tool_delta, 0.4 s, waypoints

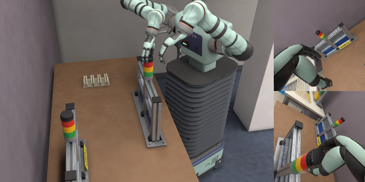R 59 764 1355, 1 100 0, -48 1 -88, 42, tips 12 12 104, 18 66 105, 3 66 105. L 134 610 1081, 3 100 -5, 89 0 46, 59, tips 10 -4 104, 18 -76 105, 4 -75 105. Base. Camera 1142, 0 58 81, 100 0 0

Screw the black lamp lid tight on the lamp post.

R499501499499501592485t502523495i499486497m501492498 L500499500500500500499t500501500i500501500m500500500 B500500500
